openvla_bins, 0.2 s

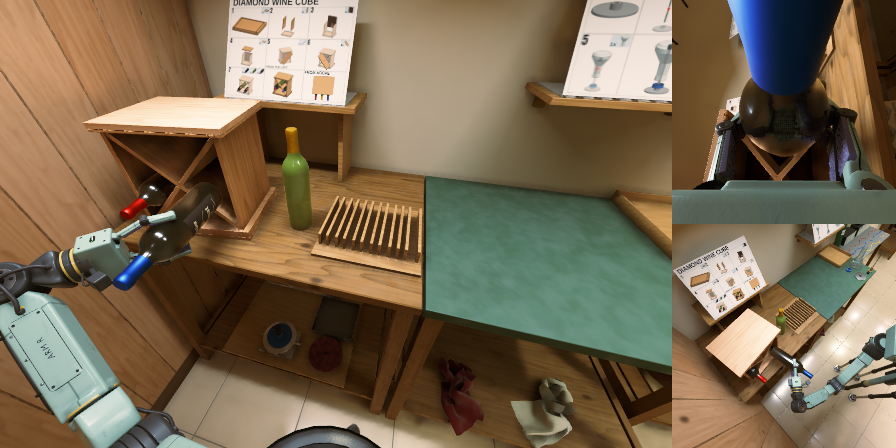R -341 20 539, 83 -34 43, 0 79 62, 72. Base. Camera 509, 0 -78 -63

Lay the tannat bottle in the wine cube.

131 111 150 128 128 129 133 128 128 128
